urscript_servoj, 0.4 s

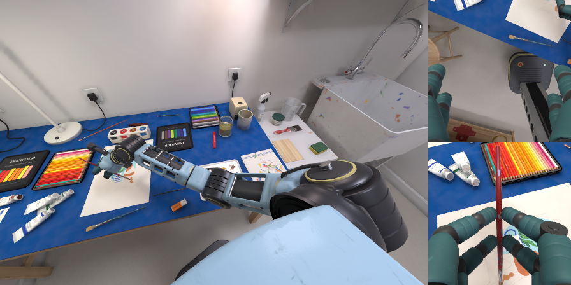R joints 37 -13 -32 67 26 -55 70, 605 149 124, 48 62 -62, 79 -61 0, 3, tips 19 -10 131, 19 9 131, -19 10 131, -19 -10 131. L joints 120 57 -90 87 106 -115 123, 465 329 404, 0 0 -100, 0 -100 0, 112, tips 19 66 131, 19 -66 131, -19 -66 131, -19 66 131. Torso joints 656. Base. Head -34 49. Camera 118 -42 614, 54 -37 -75, -56 -83 0
servoj([0.6489, -0.2275, -0.5544, 1.1750, 0.4471, -0.9679, 1.2238]) # right
rq_move(249) # right
set_thumb([0.019, -0.010, 0.131]) # right
set_index([0.019, 0.009, 0.131]) # right
set_middle([-0.019, 0.010, 0.131]) # right
set_ring([-0.019, -0.010, 0.131]) # right
servoj([2.0862, 1.0007, -1.5720, 1.5139, 1.8416, -2.0127, 2.1452]) # left
rq_move(0) # left
set_thumb([0.019, 0.066, 0.131]) # left
set_index([0.019, -0.066, 0.131]) # left
set_middle([-0.019, -0.066, 0.131]) # left
set_ring([-0.019, 0.066, 0.131]) # left
set_torso([0.656])
set_base([0.000, 0.000, 0.0000])
set_head([-0.5986, 0.8516])

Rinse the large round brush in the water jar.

servoj([0.6352, -0.2210, -0.5570, 1.1987, 0.4429, -0.9763, 1.2286]) # right
rq_move(255) # right
set_thumb([0.019, -0.008, 0.130]) # right
set_index([0.019, 0.004, 0.129]) # right
set_middle([-0.019, 0.005, 0.129]) # right
set_ring([-0.019, -0.006, 0.129]) # right
servoj([2.0846, 0.9991, -1.5730, 1.5093, 1.8402, -2.0117, 2.1418]) # left
set_base([0.002, 0.001, 0.0000])
